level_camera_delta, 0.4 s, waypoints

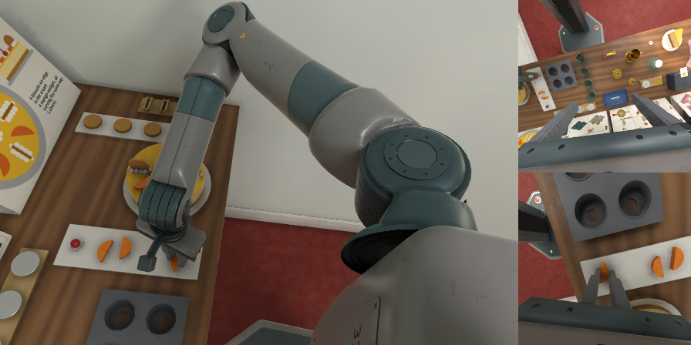R -90 778 267, 0 100 0, -90 1 44, 21. L -265 369 -175, 0 100 0, -17 0 -98, 128. Base. Camera 801, 11 83 55, 99 -13 0

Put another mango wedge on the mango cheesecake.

R498413537500508500498 L500500500 B500500500
